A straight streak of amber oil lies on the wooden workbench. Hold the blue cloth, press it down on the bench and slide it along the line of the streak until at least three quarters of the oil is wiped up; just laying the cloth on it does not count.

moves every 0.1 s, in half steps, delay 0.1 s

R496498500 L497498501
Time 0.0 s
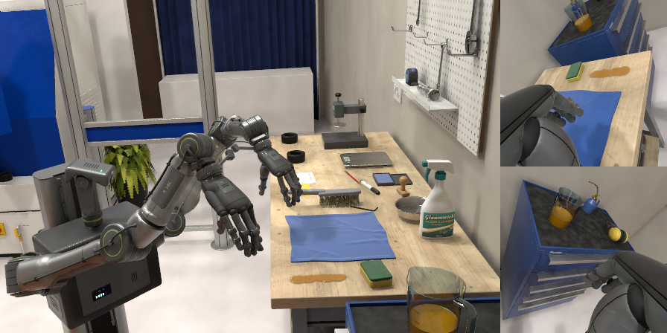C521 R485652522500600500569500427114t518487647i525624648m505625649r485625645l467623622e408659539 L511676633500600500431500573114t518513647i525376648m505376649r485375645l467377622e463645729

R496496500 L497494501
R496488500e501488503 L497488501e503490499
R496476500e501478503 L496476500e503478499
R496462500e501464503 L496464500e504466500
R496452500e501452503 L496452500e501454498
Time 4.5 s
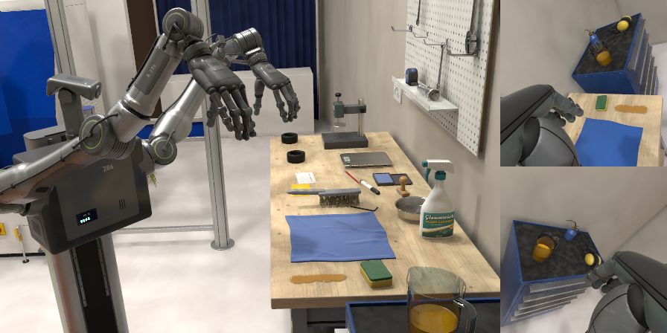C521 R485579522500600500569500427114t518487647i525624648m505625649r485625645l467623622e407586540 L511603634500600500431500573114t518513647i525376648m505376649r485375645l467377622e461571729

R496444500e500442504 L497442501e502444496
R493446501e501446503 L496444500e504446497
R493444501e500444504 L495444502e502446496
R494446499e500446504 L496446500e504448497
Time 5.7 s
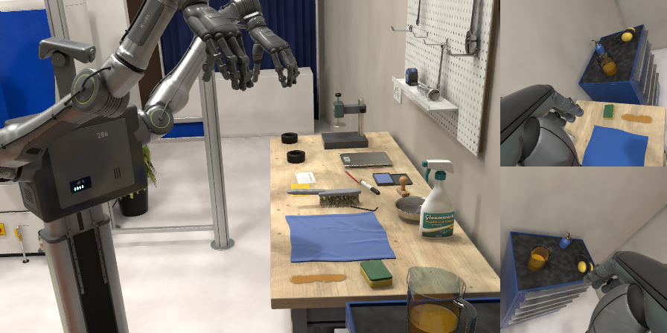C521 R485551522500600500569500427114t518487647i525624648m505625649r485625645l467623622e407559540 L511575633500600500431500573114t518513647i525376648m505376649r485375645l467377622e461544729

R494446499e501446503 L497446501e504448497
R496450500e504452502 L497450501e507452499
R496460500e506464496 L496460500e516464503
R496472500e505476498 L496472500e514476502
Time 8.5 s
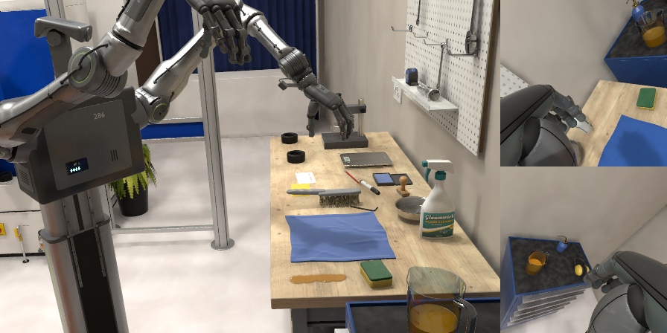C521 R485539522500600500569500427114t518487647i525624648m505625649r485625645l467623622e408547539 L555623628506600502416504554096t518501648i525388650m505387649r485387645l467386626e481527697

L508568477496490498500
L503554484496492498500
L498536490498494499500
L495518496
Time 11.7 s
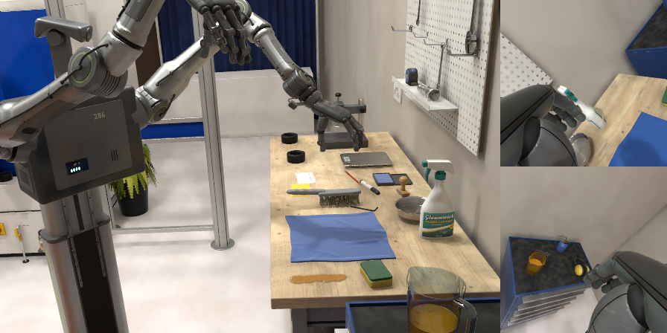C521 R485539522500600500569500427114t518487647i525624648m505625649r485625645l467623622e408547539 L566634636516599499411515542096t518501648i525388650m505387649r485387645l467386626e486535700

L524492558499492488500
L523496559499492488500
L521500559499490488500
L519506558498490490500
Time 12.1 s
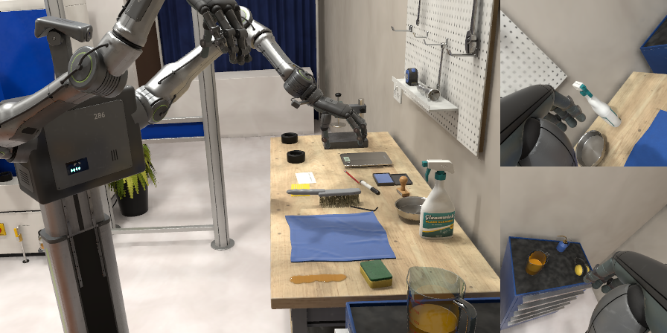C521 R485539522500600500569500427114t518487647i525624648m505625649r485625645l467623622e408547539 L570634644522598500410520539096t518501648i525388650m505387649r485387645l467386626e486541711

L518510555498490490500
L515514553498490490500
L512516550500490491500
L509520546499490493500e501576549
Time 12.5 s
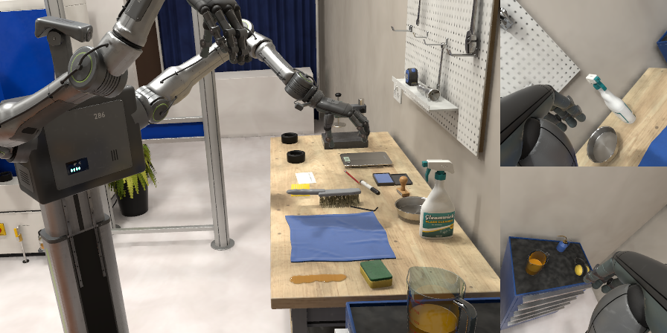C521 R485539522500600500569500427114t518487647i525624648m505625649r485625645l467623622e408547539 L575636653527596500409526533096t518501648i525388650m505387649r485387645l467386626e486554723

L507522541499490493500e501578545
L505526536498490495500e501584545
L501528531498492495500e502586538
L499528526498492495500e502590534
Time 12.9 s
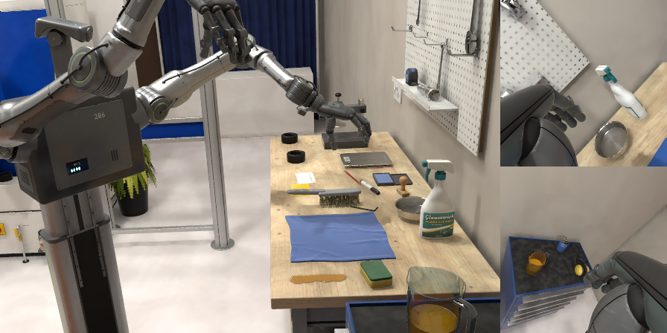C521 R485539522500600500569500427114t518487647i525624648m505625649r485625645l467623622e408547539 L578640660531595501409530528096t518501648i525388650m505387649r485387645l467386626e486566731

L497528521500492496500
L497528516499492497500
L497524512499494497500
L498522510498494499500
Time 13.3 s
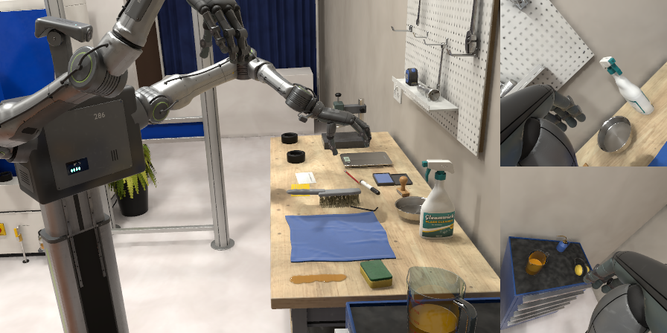C521 R485539522500600500569500427114t518487647i525624648m505625649r485625645l467623622e408547539 L579646663533594502408532523096t518501648i525388650m505387649r485387645l467386626e486579736

L497520507
L496518505498496499500
L495514502
L495508502
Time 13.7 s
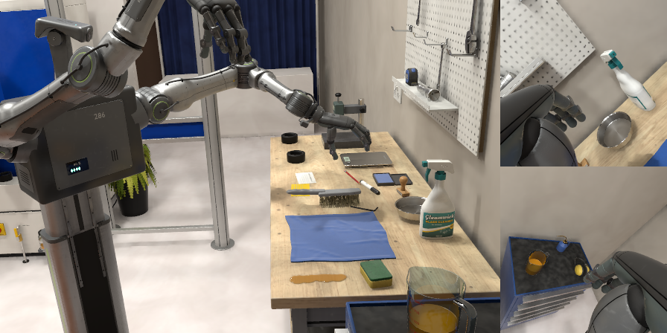C521 R485539522500600500569500427114t518487647i525624648m505625649r485625645l467623622e408547539 L579650664533594502408532520096t518501648i525388650m505387649r485387645l467386626e486588737

L495504502501498498500
L495500502
hold
hold
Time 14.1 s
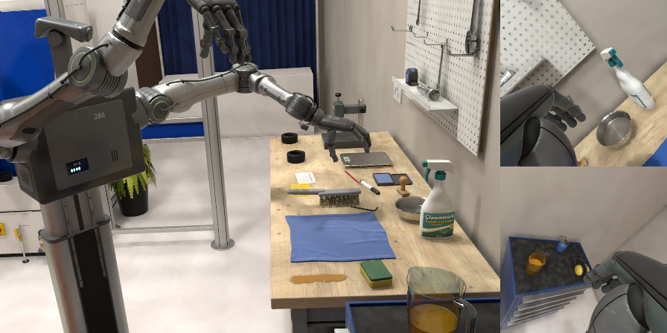C521 R485539522500600500569500427114t518487647i525624648m505625649r485625645l467623622e408547539 L579652664534594502407533519096t518501648i525388650m505387649r485387645l467386626e487592738

hold
L494518499497496501500
L491542496497490501500
L486570482496486503500
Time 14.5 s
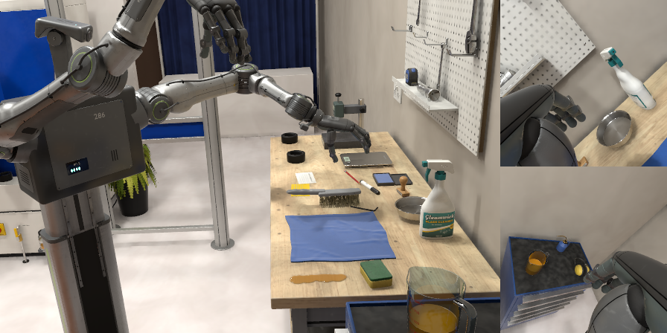C521 R485539522500600500569500427114t518487647i525624648m505625649r485625645l467623622e408547539 L579652664534594502407533518096t518501648i525388650m505387649r485387645l467386626e487594738

L481586469496486503500
L476594453496486505500
L471594435497486507500
L463590420497486512500
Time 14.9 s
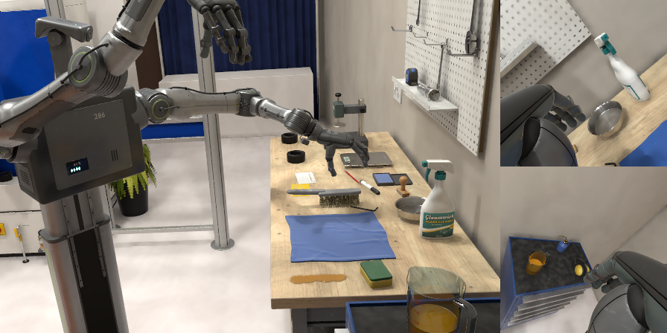C521 R485539522500600500569500427114t518487647i525624648m505625649r485625645l467623622e408547539 L577666660532595503406531510096t518501648i525388650m505387649r485387645l467386626e487620734

L455584408496488514500
L450574401498492514500
L443562396498494514500
L440552389497496516500
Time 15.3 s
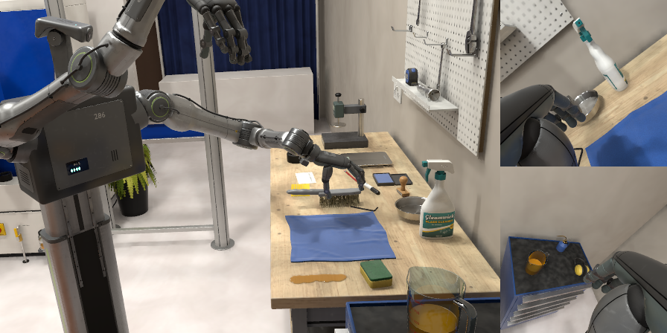C521 R485539521500600500569500427114t518487647i525624648m505625649r485625645l467623622e408547538 L570681646525597502403524502096t518501648i525388650m505387649r485387645l467386626e486649718

L434544387497498516500
L432540386499498517500
L431532385499500517500
L429526384499500517500
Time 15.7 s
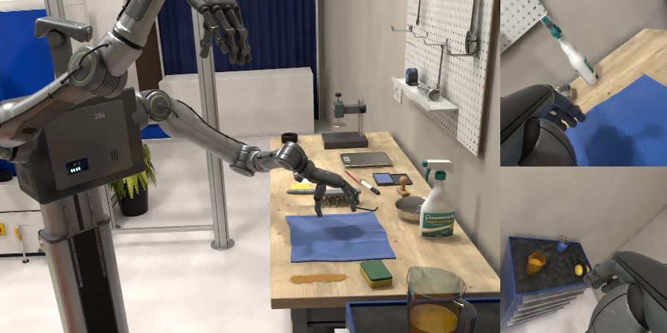C521 R485539522500600500569500427114t518487647i525624648m505625649r485625645l467623622e408547539 L560690627516599501401516500096t518501648i525388650m505387649r485387645l467386626e483667698

L425524383499502517500
L423526386499504517500
L431530399499504515500
L445534421498504513500
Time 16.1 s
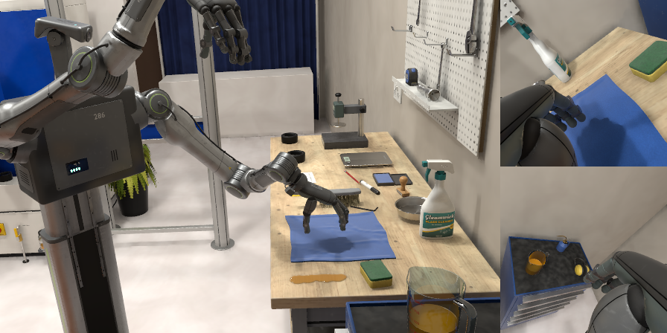C521 R485539522500600500569500427114t518487647i525624648m505625649r485625645l467623622e408547539 L548695607506600500400506501096t518501648i525388650m505387649r485387645l467386626e478679675

L464538454
L480534482
L492524498
L495510502500500500500
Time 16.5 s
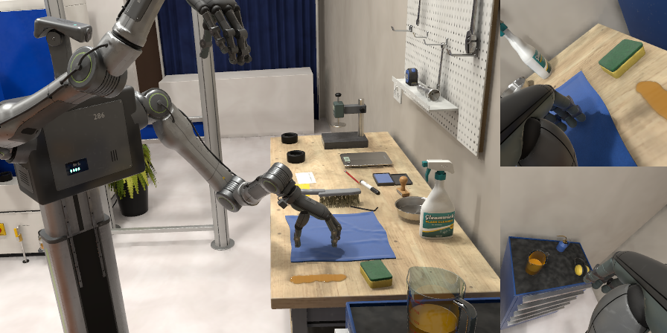C521 R485539522500600500569500427114t518487647i525624648m505625649r485625645l467623622e408547539 L540702597500600500400500502096t518501648i525388650m505387649r485387645l467386626e472685665

hold
hold
L498496499
hold
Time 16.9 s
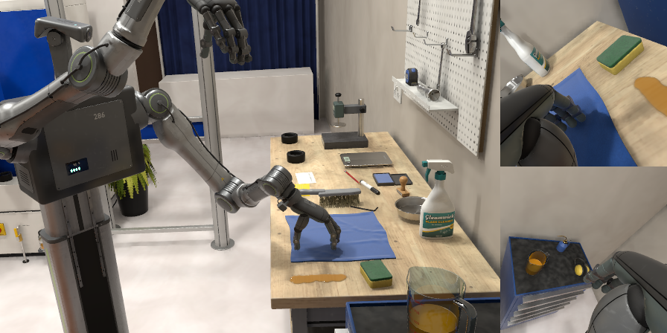C521 R485539522500600500569500427114t518487647i525624648m505625649r485625645l467623622e408547539 L540703597500600500400500502096t518501648i525388650m505387649r485387645l467386626e471685664

hold
hold
L500498500
hold
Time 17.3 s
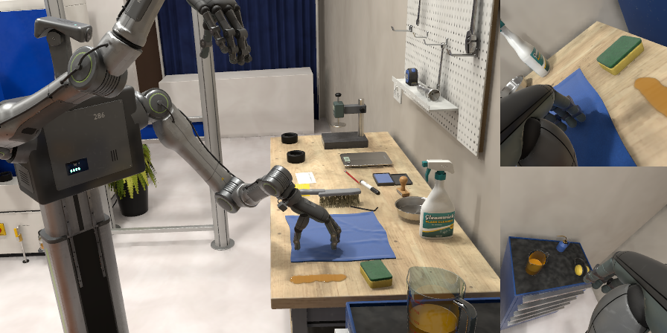C521 R485539522500600500569500427114t518487647i525624648m505625649r485625645l467623622e408547539 L540703597500600500400500502096t518501648i525388650m505387649r485387645l467386626e471685665

hold
hold
Lt500498500m500501500r500501500l500510503
L497506501t500495500i500503500m500505500r500504500l500515504
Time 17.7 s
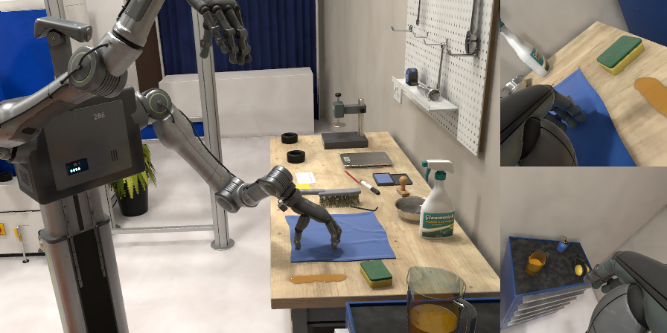C521 R485539522500600500569500427114t518487647i525624648m505625649r485625645l467623622e408547539 L541703597500600500400500502096t518501648i525388650m505387649r485387645l467386626e472685664

L497518501t500492500i500507500m500508500r500508500l500516503
L497522501t500490500i500509500m500510500r500510500l500513501
L497516501t500489500i500510500m500510500r500511500l500511500
L497508501t500489500i500510500m500511500r500511500l500510500
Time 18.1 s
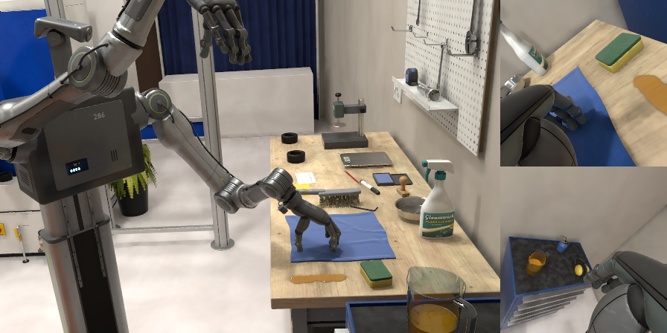C521 R485539522500600500569500427114t518487647i525624648m505625649r485625645l467623622e408547539 L540706597500600500400500502081t518493648i525394650m505395649r485394645l467404630e470686665

Lt500489500i500511500m500511500r500511500l500510500
Lt500489500i500511500m500512500r500511500l500510500
L496504500t500490500i500511500m500512500r500510500l500511500
Lt500490500i500511500m500512500r500510500l500511500
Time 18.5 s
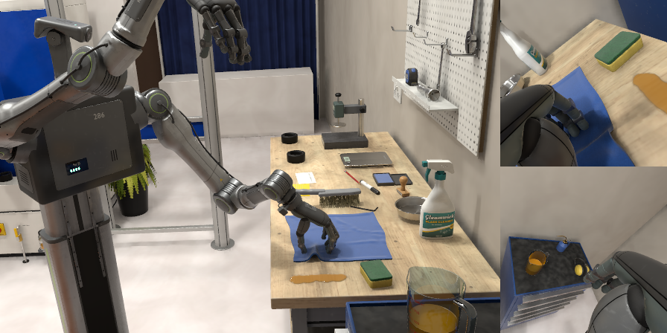C521 R485539522500600500569500427114t518487647i525624648m505625649r485625645l467623622e408547539 L541706597500600500400500502055t518480648i525407650m505408649r485409645l467418630e470686665

Lt500490500i500511500m500511500r500511500l500506500
Lt500489500i500512500m500511500r500511500l500504500
Lt500489500i500512500m500511500r500511500
L496506503t500488500i500507500m500505500r500505500
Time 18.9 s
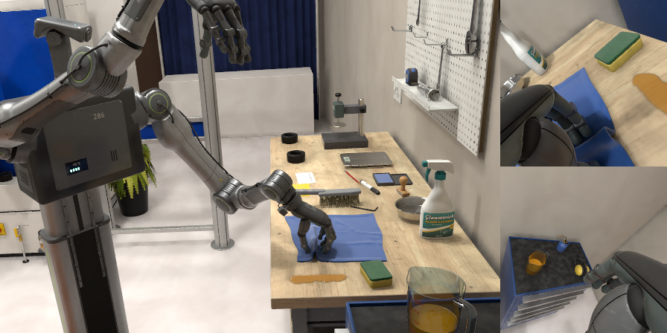C521 R485539522500600500569500427114t518487647i525624648m505625649r485625645l467623622e408547539 L541706597501600500400501502026t518468648i525422650m505424649r485424645l467428630e470686665

Lt500495500i500507499m500505500r500505500
L496504503t500495500m500504500
Lt501496499i500504499m500501500r500505500l500502500
Lt502485496i500508498m500503499r500506500l500504500
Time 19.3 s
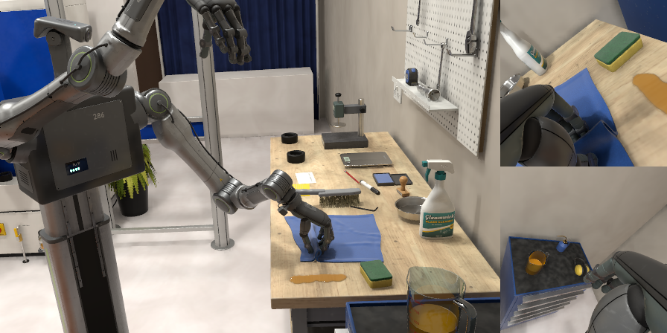C521 R485539522500600500569500427114t518487647i525624648m505625649r485625645l467623622e408547539 L541706597501600499400501503012t518460648i525430649m505430649r485430645l467429630e470686665

Lt502478492i500512496m500505497l500505500
Lt502484494i500509497m500504498
Lt501489496i499507498r500502500
Lt501492497i499506498m500501500
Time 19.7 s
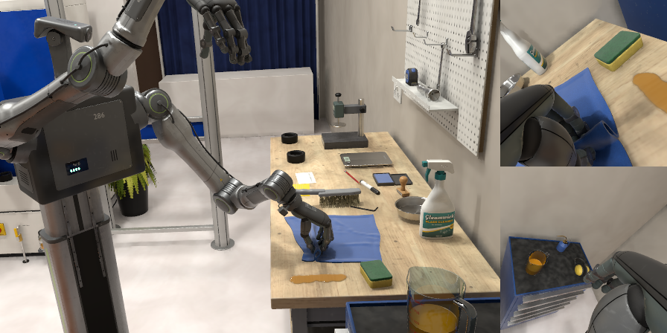C521 R485539522500600500569500427114t518487647i525624648m505625649r485625645l467623622e408547539 L541707597500600500400500502001t519453646i525434648m505433647r485436645l467434630e470686665

Lt500493498i499505499
Lt501488496i500508498m500502500
Lt502479491i499513495m500505498l500501500
L494498499500502500500t503476490i499514494m500506498r500501500
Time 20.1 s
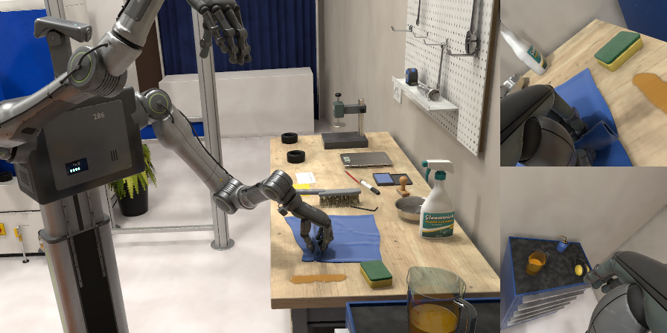C521 R485539522500600500569500427114t518487647i525624648m505625649r485625645l467623622e408547539 L541707597500600499400500502001t518453647i525434649m505434648r485437645l467434630e470686665

L488484497501506498500
L479464492501510494500l500501500
L469438485499516488500i499515494r500501500
L458414480498522486500t503477490m501505498
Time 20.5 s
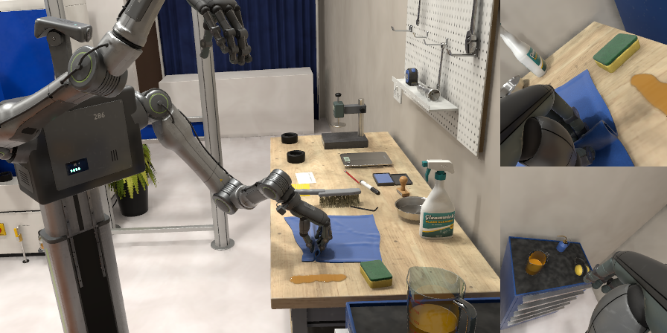C521 R485539522500600500569500427114t518487647i525624648m505625649r485625645l467623622e408547539 L540705597502600500400502505000t518452647i525434649m504435648r485438645l467435630e469686665

L448398475497528483500
L440390473497534483500l500501500
L434390471498540486500
L433396473499544488500
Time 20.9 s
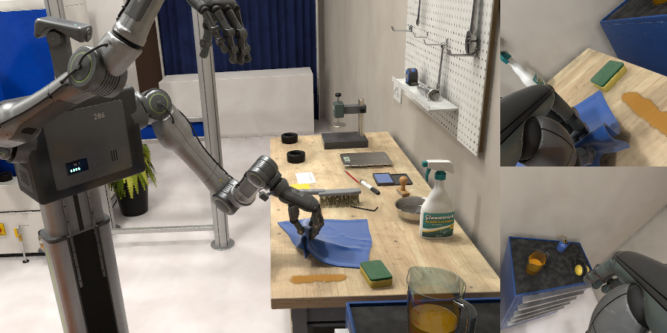C521 R485539522500600500569500427114t518487647i525624648m505625649r485625645l467623622e408547539 L533689593511599497403511520000t518452646i524433649m505435648r485438645l467436630e469686664

L436404476499546493500
L440414482499546497500t502477490
L442422488500548500500
L443428490500548500500
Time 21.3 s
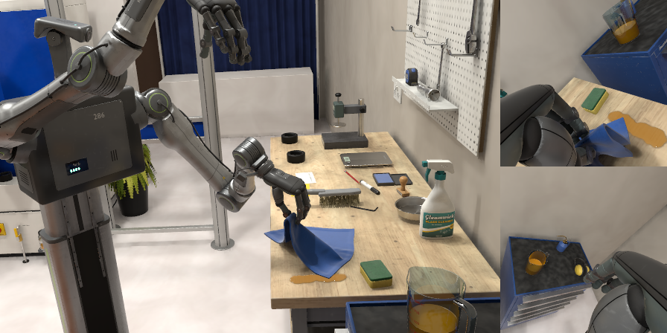C521 R485539522500600500569500427114t518487647i525624648m505625649r485625645l467623622e408547539 L522673588516599493412517543000t519451646i524433649m505436648r485438645l467437630e474683664

L443432490499548502500
L441434490499548502500
L440436487499548502500
L441436485499548502500
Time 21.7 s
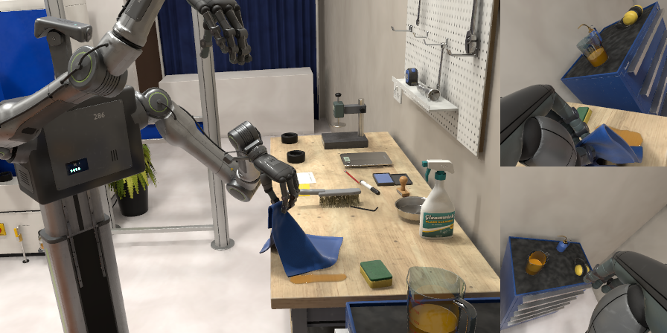C521 R485539522500600500569500427114t518487647i525624648m505625649r485625645l467623622e408547539 L513662586514598489427518566000t520451646i524433649m505436648r485438645l467437630e483675669

L442438486499548502500
L444436487499548502500
L444438487501548503500
L442454481499546502500
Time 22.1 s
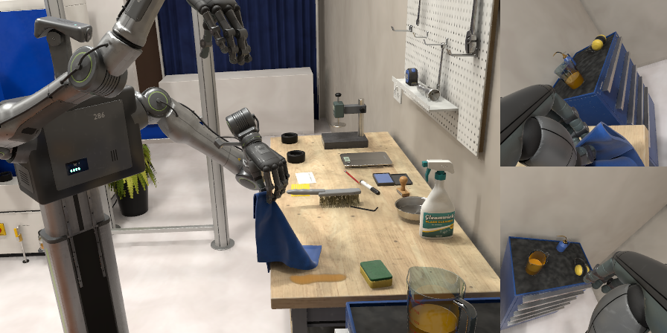C521 R485539522500600500569500427114t518487647i525624648m505625649r485625645l467623622e408547539 L504652584510598486447518583000t520451646i524433649m505436648r485438645l467437630e492665671

L438494468499538502500
L441538456499524502500
L451576450499508502500
L462600449499494502500
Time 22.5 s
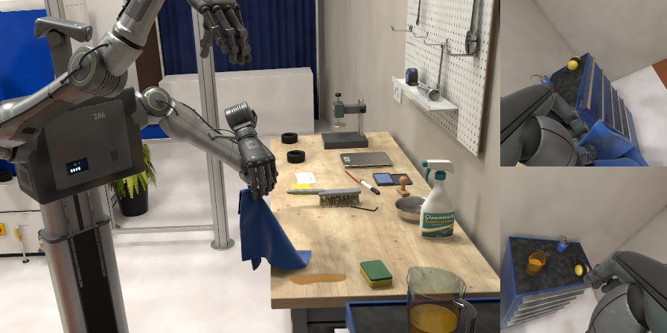C521 R485539522500600500569500427114t518487647i525624648m505625649r485625645l467623622e408547539 L494650579507598484467518593000t521451646i524432649m505437647r485438645l467437630e493665666

L470614451500484500500
L478622454500478500500
L487628458499472497500
L499626460497466496500
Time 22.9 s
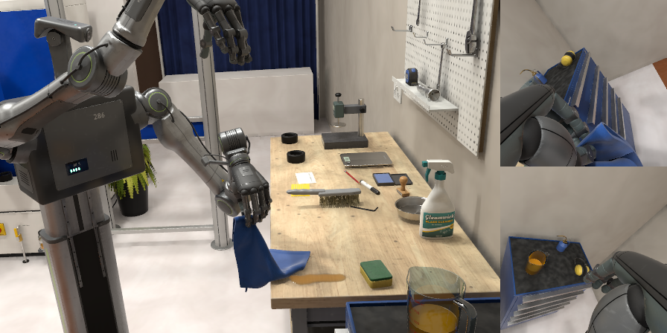C521 R485539522500600500569500427114t518487647i525624648m505625649r485625645l467623622e408547539 L489668571506598484462518591000t520451646i524432649m505437647r485438645l467437630e469686653

L517614468494460493500
L535594477494456490500
L550574488493454488500
L560560495491454487500
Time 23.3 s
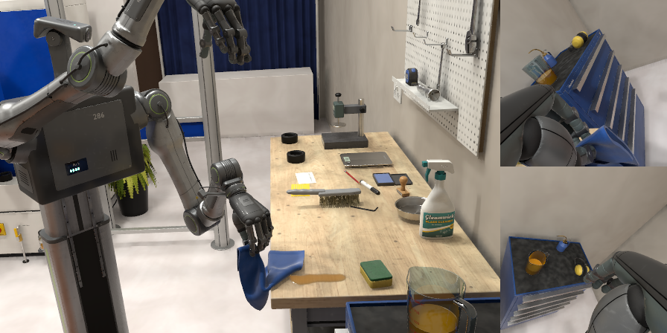C521 R485539522500600500569500427114t518487647i525624648m505625649r485625645l467623622e408547539 L492688565511598483444520580000t520451646i524433649m505436648r485438645l467437630e441698647

L563554499489454486500
L561552498489456486500
L556546498491462487500
L552538498492468489500
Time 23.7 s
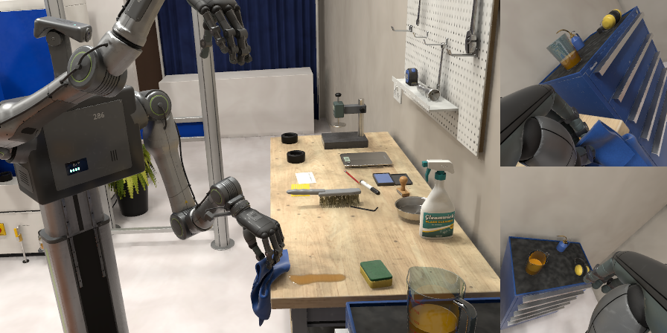C521 R485539522500600500569500427114t518487647i525624648m505625649r485625645l467623622e408547539 L504699564523596482425529560000t519451646i524432649m505436648r485438645l467437630e429701646

L543532498495478491500
L534528498496488494500
L520518500
L509510500
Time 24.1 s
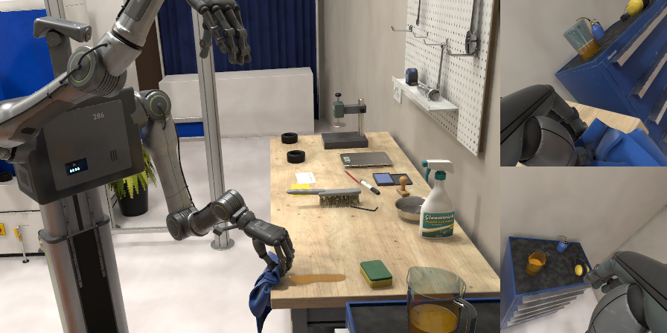C521 R485539522500600500569500427114t518487647i525624648m505625649r485625645l467623622e408547539 L510704563528594483420533550000t519451646i524432649m505435648r485438645l467437630e428702646

hold
hold
hold
hold
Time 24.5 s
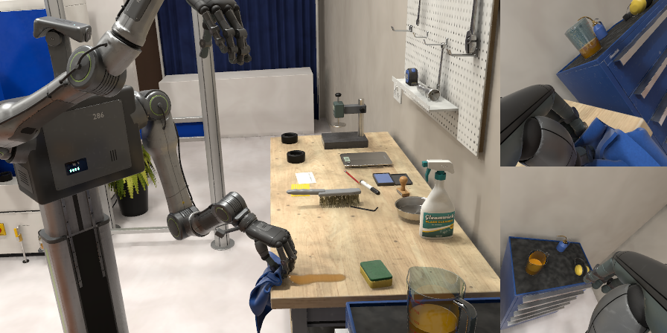C521 R485539522500600500569500427114t518487647i525624648m505625649r485625645l467623622e408547539 L512705563529594482420534549000t519451646i524432649m505435648r485438645l467437630e429702647

hold
hold
hold
L504504502500498500500
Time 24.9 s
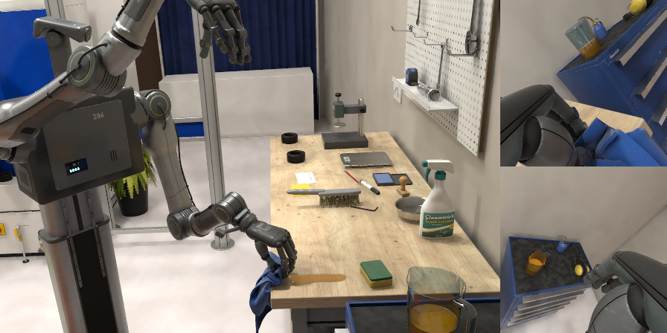C521 R485539522500600500569500427114t518487647i525624648m505625649r485625645l467623622e408547539 L512705563529594482420534549000t519451646i524432649m505435648r485438645l467437630e429702647

L513504502500496500500
L526506501500492500500
L541506502501488498500
L553506501503484499500
